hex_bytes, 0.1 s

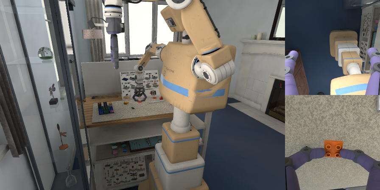R -28 583 1364, 0 100 0, 100 0 2, 24, tips 0 -20 129, 0 20 130. L -105 96 607, -4 100 -1, -24 0 97, 126, tips 0 75 146, 0 -74 147. Base. Camera 641, 0 35 94, 100 1 0

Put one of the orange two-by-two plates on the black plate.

77A6EB7E28027F67B8F34800800800800800800800800800800800800000800800800800800800800800800
